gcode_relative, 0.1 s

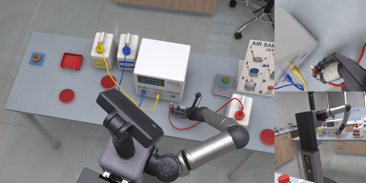R 417 -47 921, -2 99 -16, 13 -15 -98, 10, tips 14 28 104, 17 50 106, 3 50 105, -10 45 102. Base. Camera -214 -244 2538, 36 22 -91, 41 -91 -6

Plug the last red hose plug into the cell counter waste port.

G91 G1 X6.1 Y1.0 Z-0.2 A0.0 B0.0 C0.0 S0.0
